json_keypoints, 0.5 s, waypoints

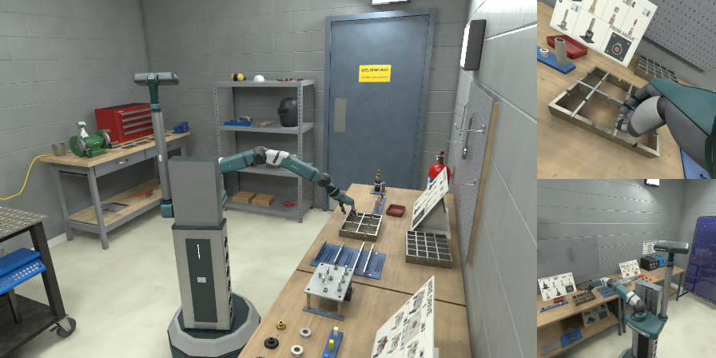R 52 -784 92, 26 -11 -96, -39 -92 0, 13, tips 15 33 124, 21 61 125, 4 61 125. Base. Camera -1768 -554 900, 94 10 -32, 10 -99 -3
{"arm": {"points": [21.2, -771.3, 207.2, 58.3, -769.2, 92.0, 45.6, -799.2, 91.9], "thumb": [15.3, 33.3, 124.2], "index": [20.7, 61.0, 124.9], "middle": [4.5, 60.7, 124.9]}, "base": [0.0, 0.0, 0.000]}

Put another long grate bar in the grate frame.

{"arm": {"points": [21.3, -771.5, 207.1, 58.3, -769.5, 91.8, 45.7, -799.2, 91.8], "thumb": [15.4, 33.7, 124.2], "index": [20.7, 60.6, 124.9]}, "base": [-144.0, -10.9, 0.157]}
